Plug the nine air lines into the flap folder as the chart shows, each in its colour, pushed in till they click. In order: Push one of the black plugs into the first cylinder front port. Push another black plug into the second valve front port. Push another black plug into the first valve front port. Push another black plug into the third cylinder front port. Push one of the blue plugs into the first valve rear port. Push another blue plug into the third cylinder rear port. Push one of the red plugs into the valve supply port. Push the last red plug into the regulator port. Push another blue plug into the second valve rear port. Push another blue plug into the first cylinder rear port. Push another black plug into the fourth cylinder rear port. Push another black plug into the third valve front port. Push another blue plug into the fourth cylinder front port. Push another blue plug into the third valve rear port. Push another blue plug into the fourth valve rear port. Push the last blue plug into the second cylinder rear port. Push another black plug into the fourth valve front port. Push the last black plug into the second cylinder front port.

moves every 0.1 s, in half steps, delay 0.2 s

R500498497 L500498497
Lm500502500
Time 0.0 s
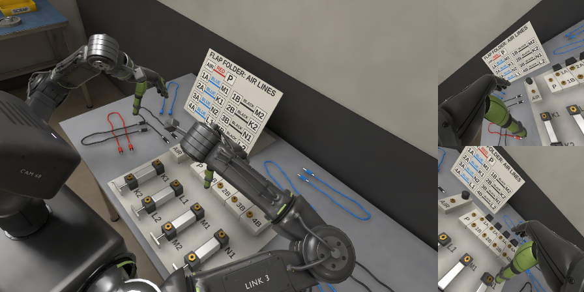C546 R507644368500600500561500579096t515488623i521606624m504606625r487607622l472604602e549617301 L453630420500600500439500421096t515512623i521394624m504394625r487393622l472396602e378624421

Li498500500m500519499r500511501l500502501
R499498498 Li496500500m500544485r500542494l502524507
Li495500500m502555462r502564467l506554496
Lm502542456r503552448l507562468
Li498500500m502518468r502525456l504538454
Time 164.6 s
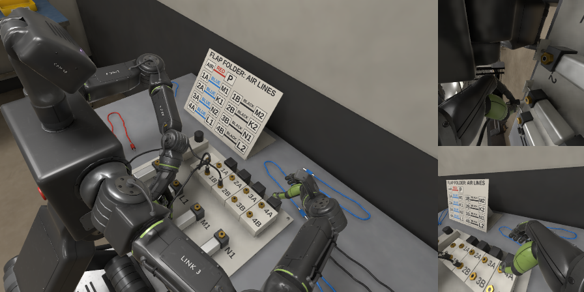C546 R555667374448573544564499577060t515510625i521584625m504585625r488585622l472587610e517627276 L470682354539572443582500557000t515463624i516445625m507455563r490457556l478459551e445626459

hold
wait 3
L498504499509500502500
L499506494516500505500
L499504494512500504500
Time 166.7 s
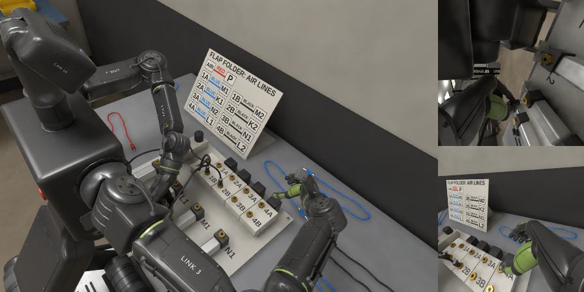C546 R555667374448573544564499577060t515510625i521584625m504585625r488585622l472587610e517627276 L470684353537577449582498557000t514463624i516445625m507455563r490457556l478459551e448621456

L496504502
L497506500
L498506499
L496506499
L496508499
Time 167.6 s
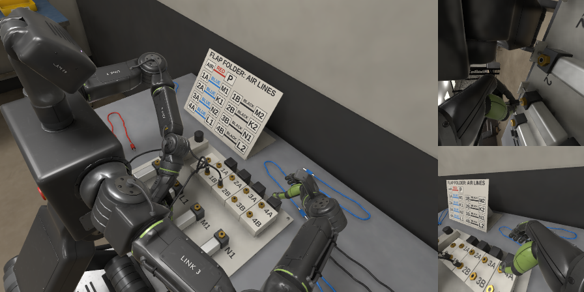C546 R555667374448573544564499577060t515510625i521584625m504585625r488585622l472587610e517627276 L469686353537577449582498557000t512462624i516445625m507455563r490457556l478459551e448623456

L500504500
L500508500
L499514502
L499514502
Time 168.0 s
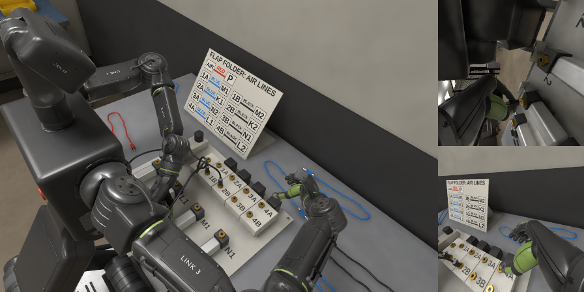C546 R555667374448573544564499577060t515510625i521584625m504585625r488585622l472587610e517627276 L469686353537577449582498557000t512462624i516445625m507455563r490457556l478459551e448623456

L499520502t508470486
L500524500
hold
L498516499
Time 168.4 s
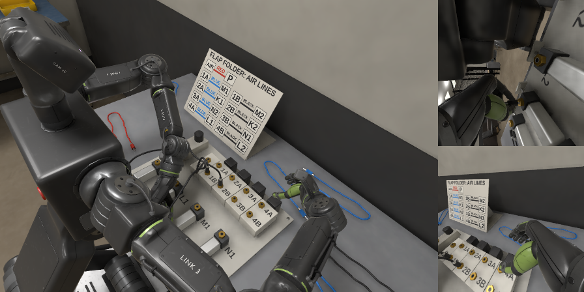C546 R555667374448573544564499577060t515510625i521584625m504585625r488585622l472587610e517627276 L469688354538577448582498557000t509462623i516445624m507455563r490457556l478459551e448625456

hold
hold
L498514499
L498518499
hold
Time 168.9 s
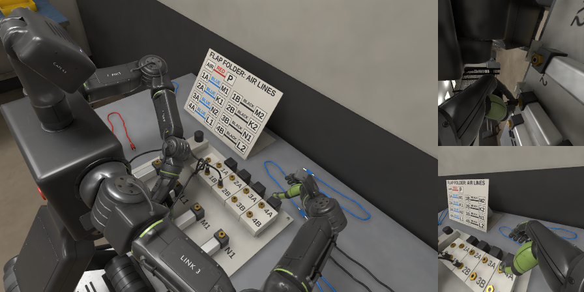C546 R555667374448573544564499577060t515510625i521584625m504585625r488585622l472587610e517627276 L469689354537577448582498557000t509462623i516446624m507455563r490457556l478459551e448625456

hold
hold
L498510499
L498502499
L498498499
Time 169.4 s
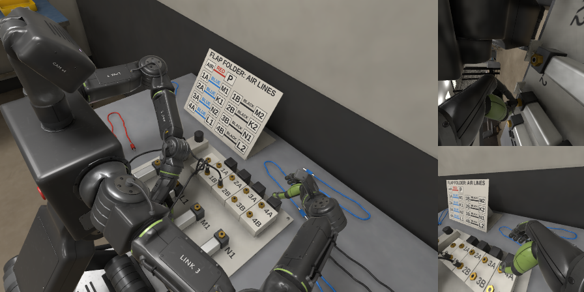C546 R555667374448573544564499577060t515510625i521584625m504585625r488585622l472587610e517627276 L469690354538577448582498557000t508462623i516446624m507455563r490457556l478459551e448626456

L498494499
L498494499
Lt508470486
hold
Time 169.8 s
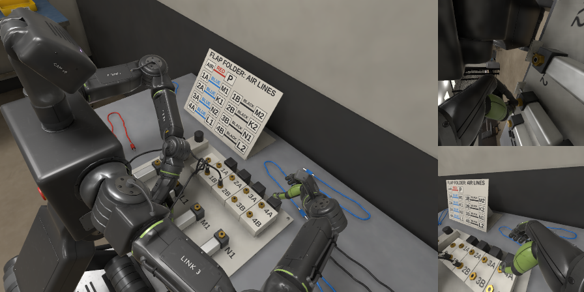C546 R555667373448573544564499577060t515510625i521584625m504585625r488585622l472587610e517627276 L470689354537578449582498557000t510462623i517446624m507455563r490457556l478459551e448625456

hold
Lt503484494i502515494
Lt501500500i500501500
Lt500502500i500498500
Lt500503500i500496500
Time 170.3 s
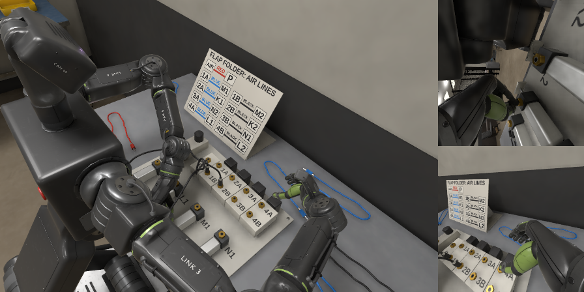C546 R555667374448573544564499577060t515510625i521584625m504585625r488585622l472587610e517627276 L470689354537578449582498557000t510463624i516445625m507455563r490457556l478459551e448625456

Lt501508500i499490500m500500502r500501502l500501502
Lt503508500i499488500m500499504r500502504l500501504
Lt504506500i499493500m500500505r500501503l500501503
Lt503502500m499502508r500501506l501501505
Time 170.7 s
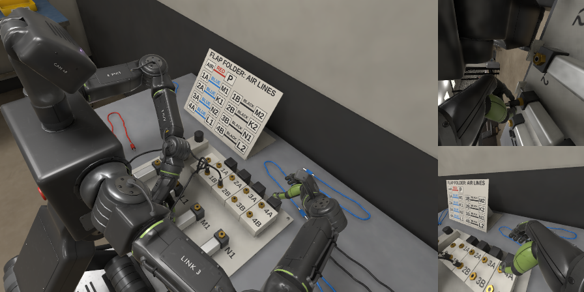C546 R555667373448573544564499577060t515510625i521584625m504585625r488585622l472587610e517627276 L470689353537577449582498557008t511470624i516438625m507455564r490458557l478459552e448624456

hold
L497500500i500501501r500501505l501501504
L491494508m500500502r500500502l500500502
L480482523t501499500m500499502r500500502
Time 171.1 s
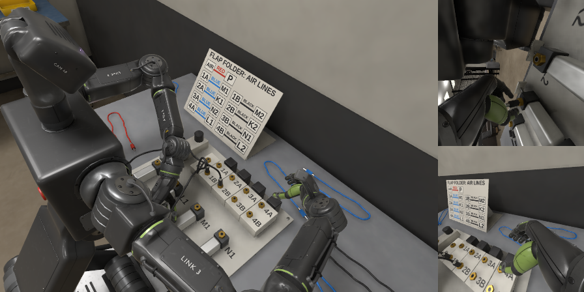C546 R555667374448573544564499577060t515510625i521584625m504585625r488585622l472587610e517627276 L470689354537577449582498557014t514474624i515433625m506457572r490459564l479461558e448624456

L473462535
L472440537
L475422533
L473416532
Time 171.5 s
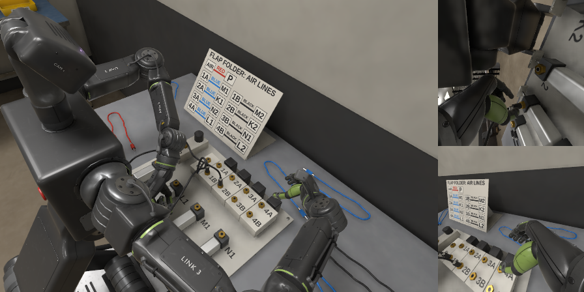C546 R555667374448573544564499577060t515510625i521584625m504585625r488585622l472587610e517627276 L466683359538577449582498557013t515473624i516434626m506456574r490459566l479461559e445621460

L473414532
L475416533
L481436525
L489468512
